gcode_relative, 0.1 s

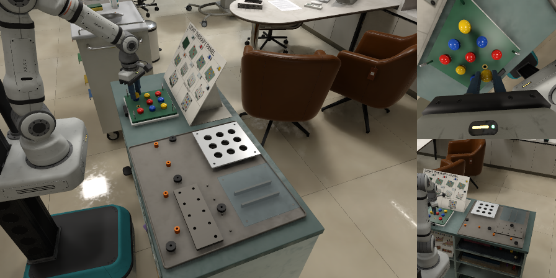R 402 174 90, 0 0 -100, -60 -80 0, 26. Base. Camera 452 -918 781, 18 73 -66, 97 -22 1

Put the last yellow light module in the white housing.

G91 G1 X-0.1 Y0.1 Z-1.4 A-0.1 B0.0 C0.0 S0.1
